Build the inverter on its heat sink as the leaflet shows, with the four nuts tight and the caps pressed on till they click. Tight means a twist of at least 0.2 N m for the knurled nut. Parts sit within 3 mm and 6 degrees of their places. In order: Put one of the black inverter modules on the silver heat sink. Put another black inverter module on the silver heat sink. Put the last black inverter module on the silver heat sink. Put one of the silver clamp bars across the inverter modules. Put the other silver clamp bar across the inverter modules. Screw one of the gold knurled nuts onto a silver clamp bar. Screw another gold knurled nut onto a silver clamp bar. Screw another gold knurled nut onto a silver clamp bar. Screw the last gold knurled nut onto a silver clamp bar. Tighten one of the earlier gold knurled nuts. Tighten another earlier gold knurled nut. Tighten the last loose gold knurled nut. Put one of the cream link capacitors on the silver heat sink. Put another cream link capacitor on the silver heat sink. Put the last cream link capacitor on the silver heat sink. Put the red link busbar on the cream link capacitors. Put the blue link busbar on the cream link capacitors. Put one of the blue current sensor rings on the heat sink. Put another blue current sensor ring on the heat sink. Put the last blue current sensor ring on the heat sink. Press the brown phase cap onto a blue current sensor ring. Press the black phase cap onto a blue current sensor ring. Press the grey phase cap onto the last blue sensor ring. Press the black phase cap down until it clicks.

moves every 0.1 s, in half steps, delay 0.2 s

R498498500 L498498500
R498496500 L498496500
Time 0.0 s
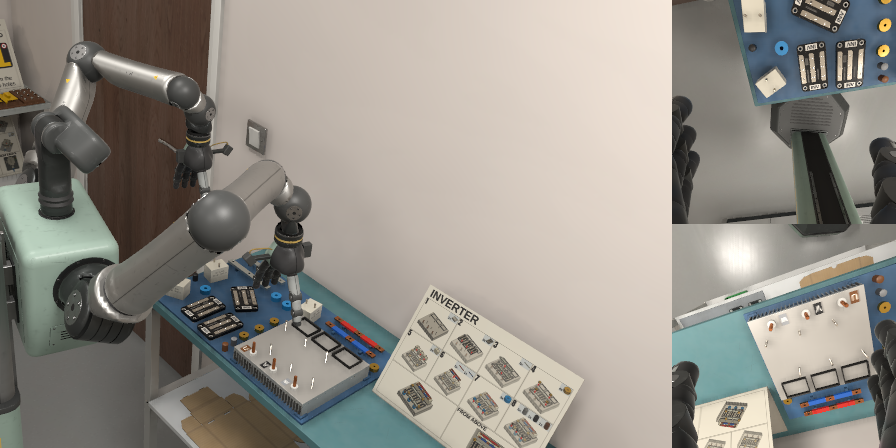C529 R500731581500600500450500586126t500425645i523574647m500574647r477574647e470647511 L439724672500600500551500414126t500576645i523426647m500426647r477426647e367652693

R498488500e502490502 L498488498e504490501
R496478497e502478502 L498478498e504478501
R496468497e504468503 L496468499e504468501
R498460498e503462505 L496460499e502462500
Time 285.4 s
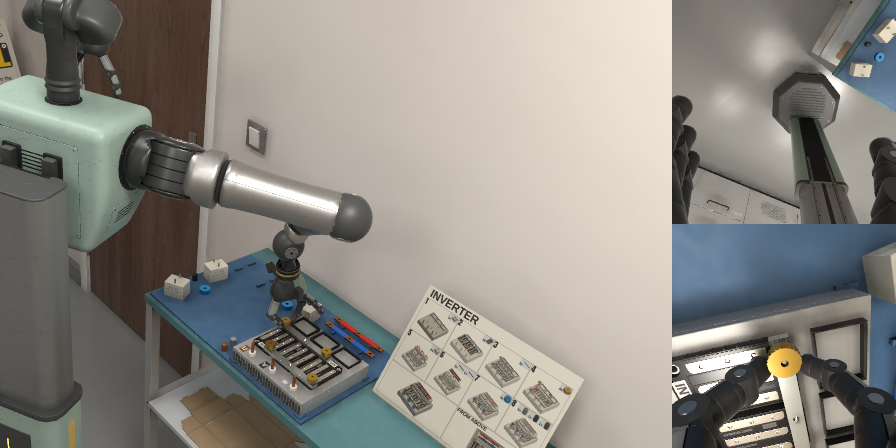C529 R507784634508599506578490561019t500482645i523595635m500518647r477595635e527673573 L368670701499600500594500467126t500576645i523426647m500426647r477426647e300598671

Rt500501500m500500501
Rt500501500m500501500r500499500
Rt500501500i500499500r500499500
Rt500500499i500499500m500501499r500499500
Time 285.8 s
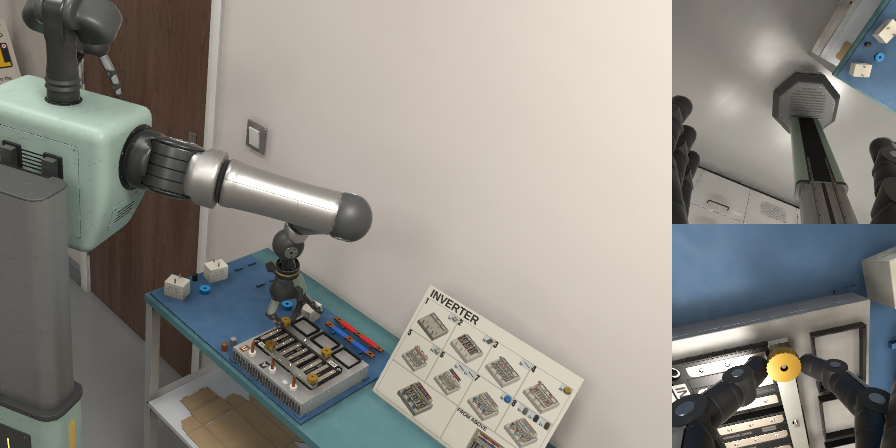C529 R506784635508599506578490561022t500479646i523591639m500519647r477591639e528673573 L368670701499600500594500467126t500576645i523426647m500426647r477426647e300598671

Rt500498500i500499500m500503500r500499500
Rt500496499i500508494m500504500r500508494
Rt500496499i500510493m500503500r500511492
Ri500511492r500518486
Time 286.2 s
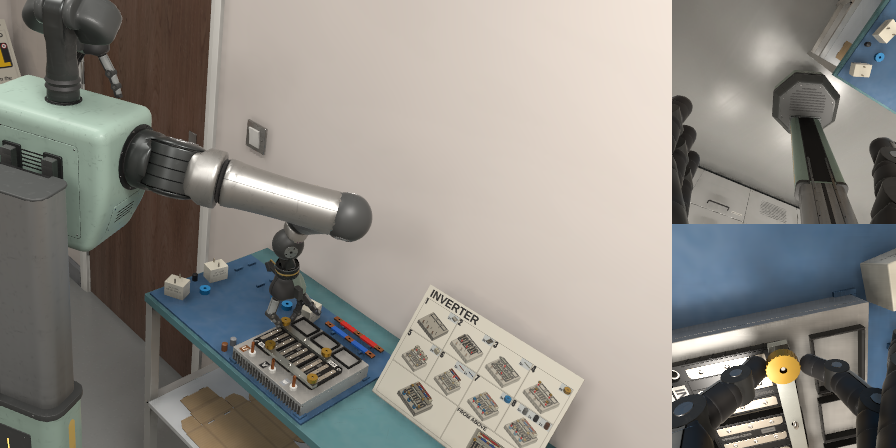C529 R506784635508599507578490562025t500477646i523585643m500521647r477584643e528673573 L368670701499600500594500467126t500576645i523426647m500426647r477426647e300598671

Rt500499500i500515488r500514489
Rt500501500r500512490
hold
R498496498i500505495r500507494
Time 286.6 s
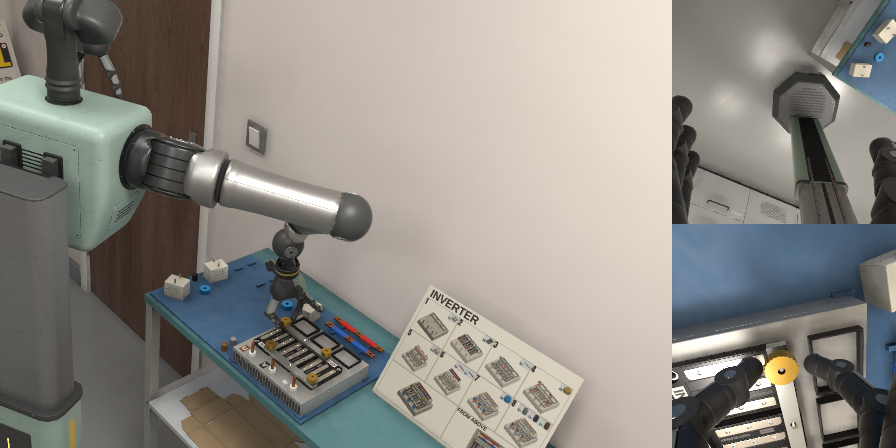C529 R506784636508599507578489562030t500475645i523595636m500523647r477596635e528673573 L368670701499600500594500467126t500576645i523426647m500426647r477426647e300598671

R498492498i500503497r500504496
R498480500r500504497
R498468500i500502498r500501499
R498466498
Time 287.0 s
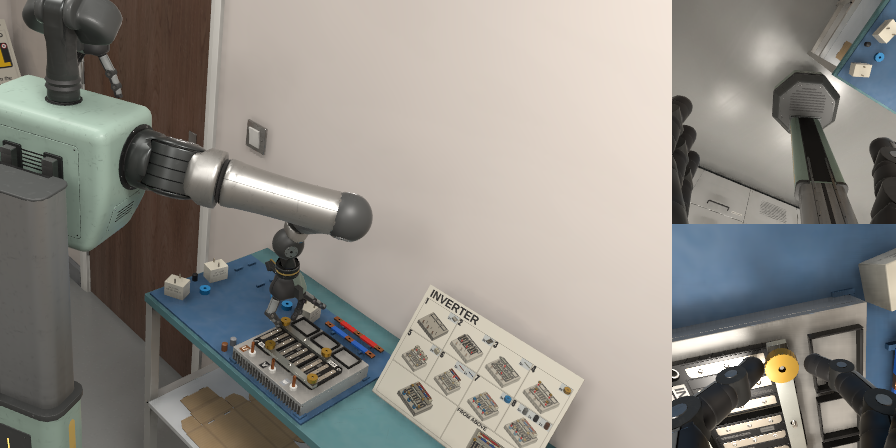C529 R506783635508599507578489562029t500476645i523599633m500523647r477602630e528672573 L368670701499600500594500467126t500576645i523426647m500426647r477426647e300598671

R496472497
R498484500i500505496
R498494500
Ri500504496
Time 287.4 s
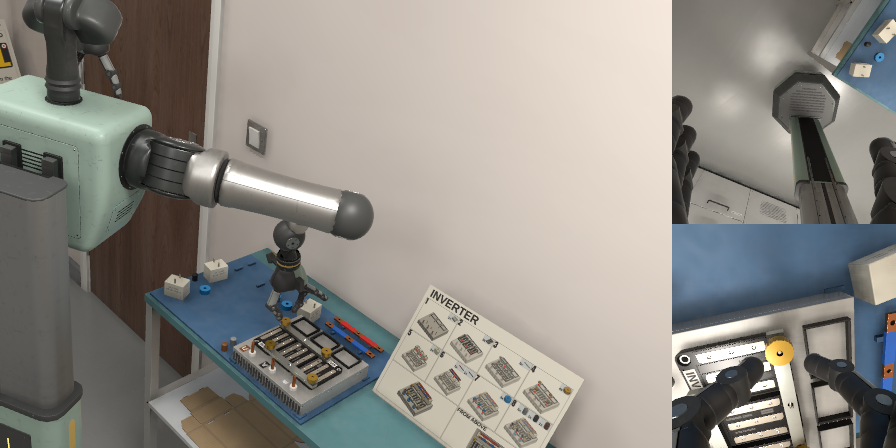C529 R506777635508599507578489562029t500476645i523597634m500523647r477603629e528670571 L368670701499600500594500467126t500576645i523426647m500426647r477426647e300598671

Ri500503497
hold
Rt500493503i500499500m500507502
Rt500478505i500492506m500523504
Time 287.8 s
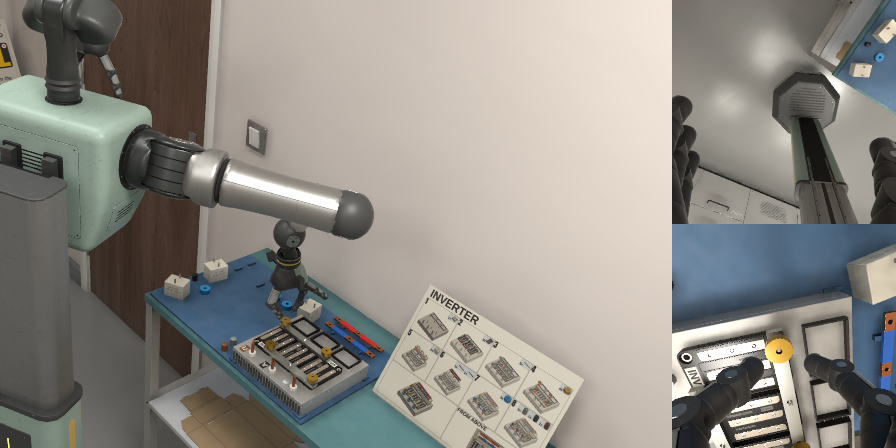C529 R506777635508599507578489562029t500476645i523599632m500523647r477603629e528670571 L368670701499600500594500467126t500576645i523426647m500426647r477426647e300598671

Rt500459503i500482511m500540502
Rt500459499i500485509m500541498
Rt500466495i500491505
Rt500481495m500515496
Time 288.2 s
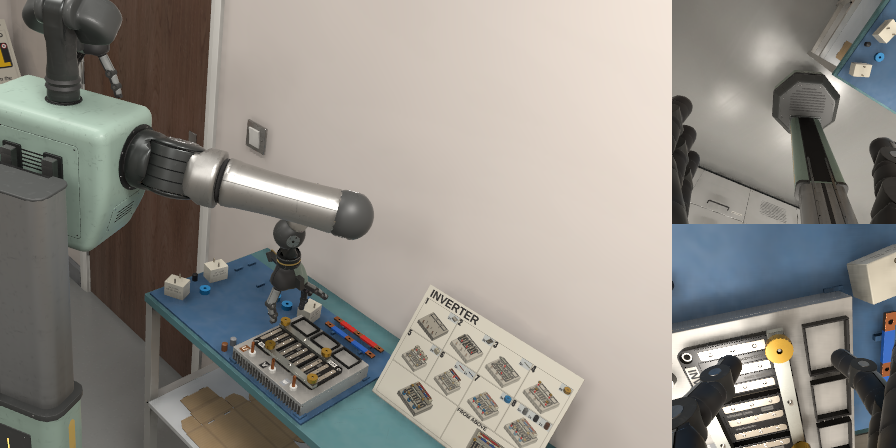C529 R506777635508599507578489562098t500443650i523580645m500559650r477603629e528670571 L368670701499600500594500467126t500576645i523426647m500426647r477426647e300598671

Ri500502498
Ri500504497
Rt500500499i500498499m500499500
R498498500500494500500t500504499i500495498m500495500
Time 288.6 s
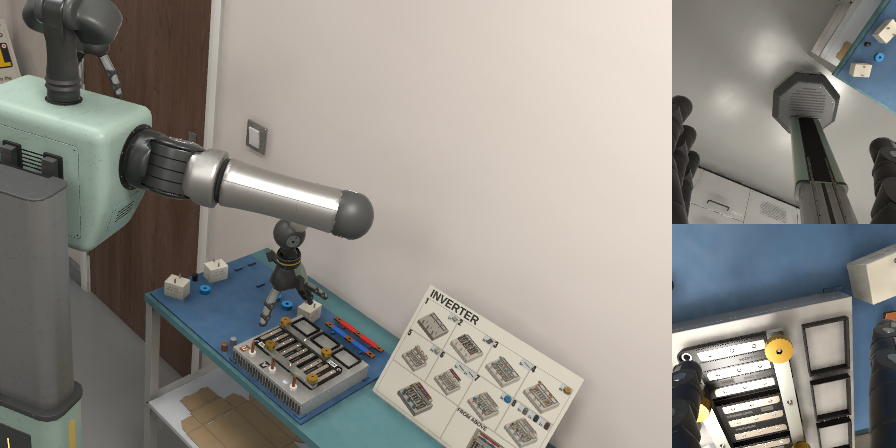C529 R506777635508599507578489562126t500425646i523574648m500573647r477603629e528670571 L368670701499600500594500467126t500576645i523426647m500426647r477426647e300598671

R498496500498486502500t500507499i500491498m500492500
R500496500498474502500t500509499i500492498m500490500e501494504
R502498500498462502500t500510500i500492499m500490500
R502498500497454504500t500509500i500491500m500490500
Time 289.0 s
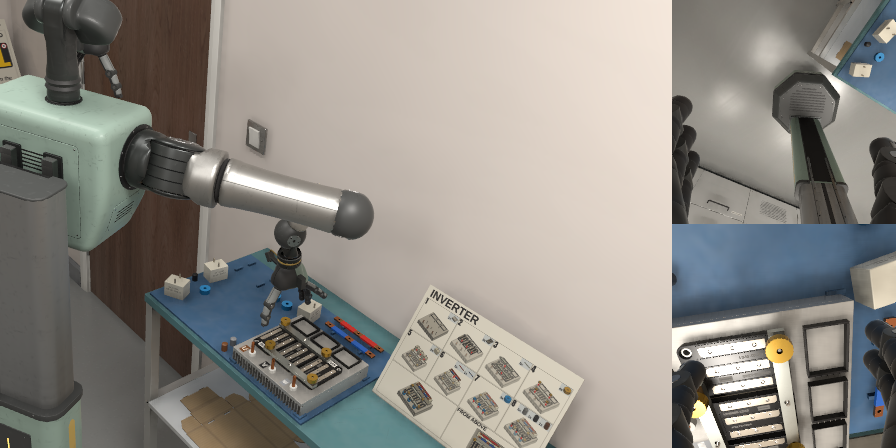C529 R506776636507600506571491570114t500432645i523564647m500565647r477603629e528670571 L368670701499600500594500467126t500576645i523426647m500426647r477426647e300598671

R500496498497450504500t500507500i500490500m500489500
R500496500496450501500t500506500i500490500m500489500
R502498500496450501500t500506500i500489500m500489500
R502498502495448503500t500507500i500489500m500489500
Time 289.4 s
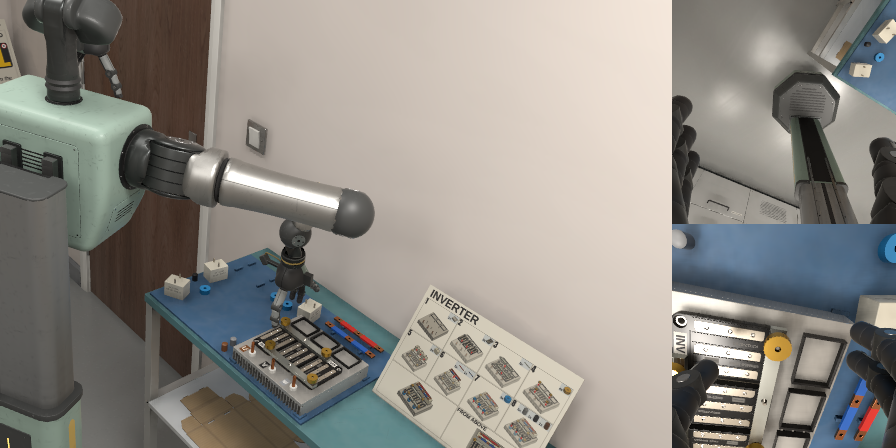C529 R507776636503600506541494591092t500442646i523553647m500552647r477603629e528669571 L368670701499600500594500467126t500576645i523426647m500426647r477426647e300598671

R502496500496450501500t500508500i500489500m500489500
R500496500496450501500t500509500i500489500m500489500
R500498500496452499500t500509500i500488500m500489500
R500502500496458499500t500509500i500488500m500488500e502496521
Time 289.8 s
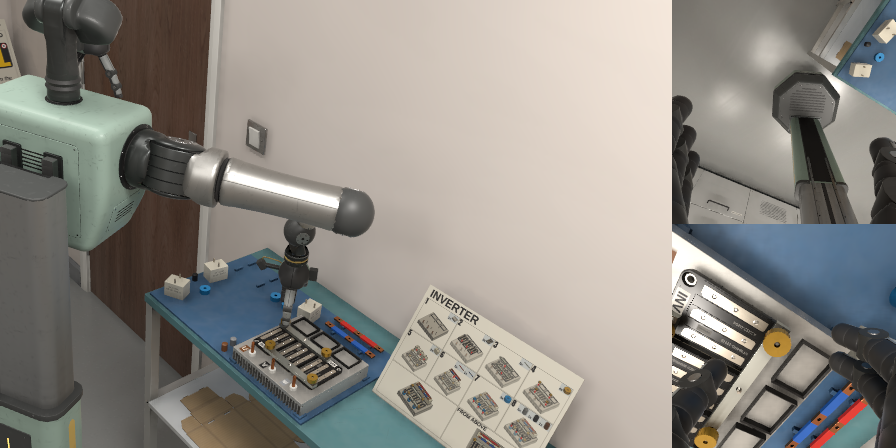C529 R508776636500600503503498600072t500449646i523540647m500539647r477603629e528669572 L368670701499600500594500467126t500576645i523426647m500426647r477426647e300598671

R498504500496466499500t500509499i500488499m500488499
R500504502498478500500t500509499i500494499m500494499
R498504500498488500500t500510500i500495500m500495500
Rt500511500i500497500
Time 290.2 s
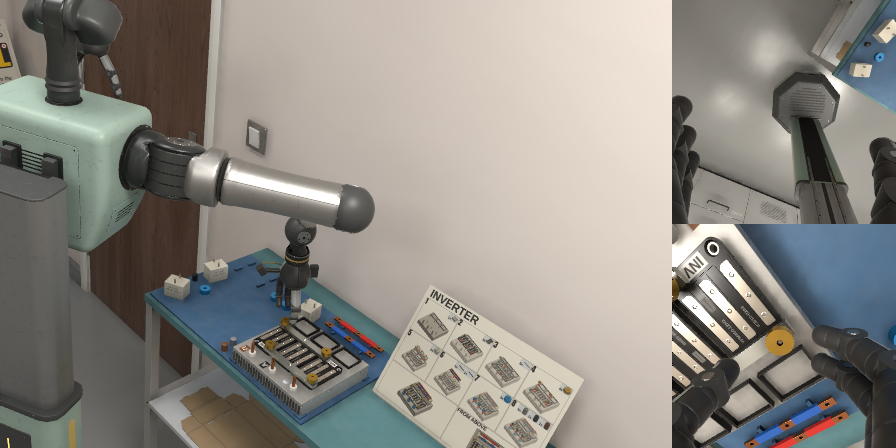C529 R508777636500600500477500597049t500459645i523527646m500526646r477603629e528669575 L368670701499600500594500467126t500576645i523426647m500426647r477426647e300598671

Rt500512500m500498500
R498498498t500503499i500498499m500497499
Rt500510497i500491498m500491497r500497503
R498500498t500503500i500498500m500499500r500500499
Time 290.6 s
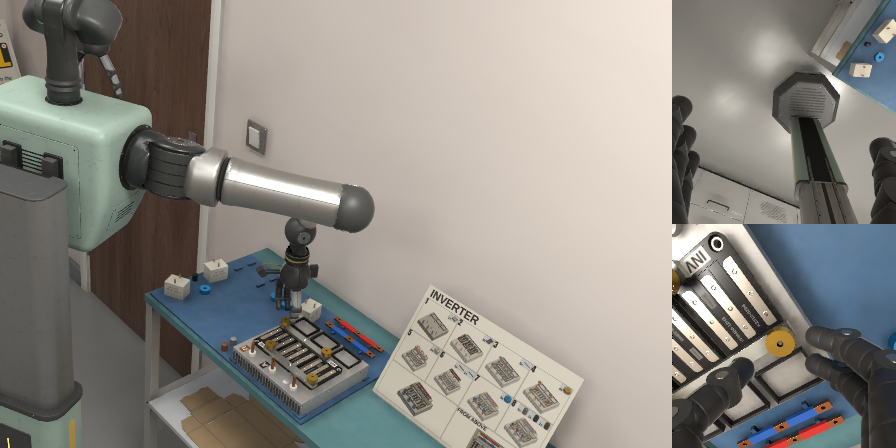C529 R508777636500600499475501597035t500470645i523524646m500523646r477603629e528669576 L368670701499600500594500467126t500576645i523426647m500426647r477426647e300598671

R498506498t500504501i500499501m500501501
R498514498t500503501r500501499
R498518498t500502500i500499500m500499500r500502498
R499520496t500507498i500494499m500494499r500501499
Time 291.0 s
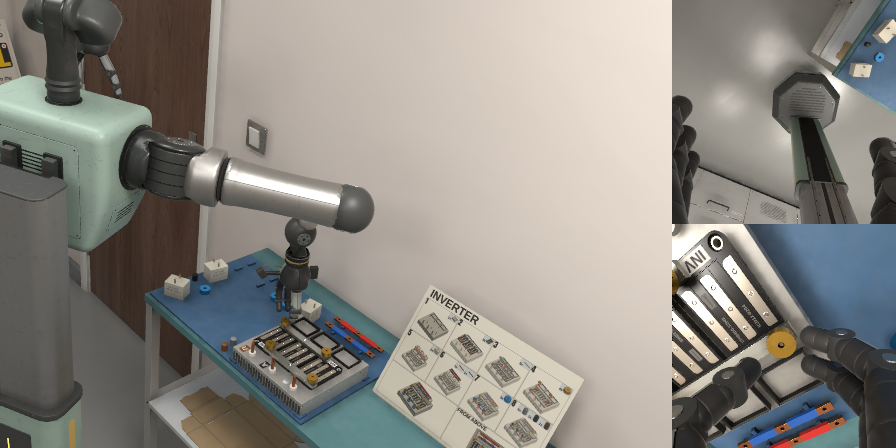C529 R508779636500600500475500597029t500474645i523521646m500521646r477600632e528670576 L368670701499600500594500467126t500576645i523426647m500426647r477426647e300598671

R498518498t500501500i500499500m500499500r500503497
R498514498t500501500i500502500m500502500
Rt500499501
hold
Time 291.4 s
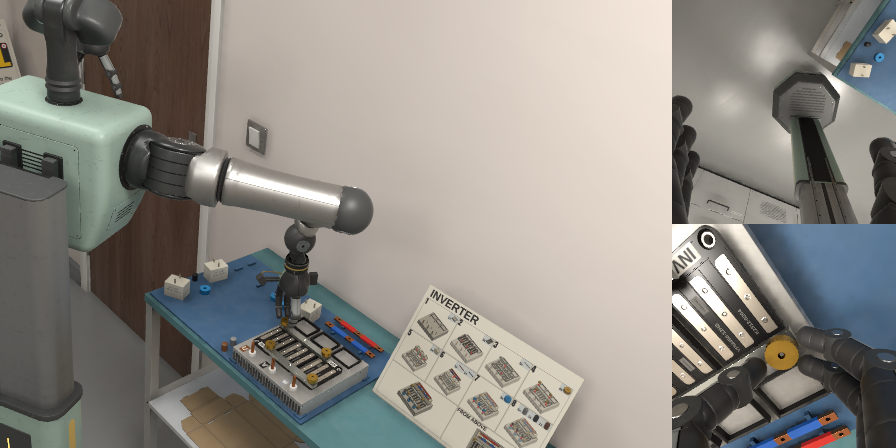C529 R508784636500600499475501597024t500477644i523519646m500519646r477599633e528671577 L368670701499600500594500467126t500576645i523426647m500426647r477426647e300598671

R498498500
Rt500503500i500497500m500497500
Rt500505500i500496500m500496500
Rt500505500
Rt500505500i500496500m500496500
Rt500505500i500496500m500496500
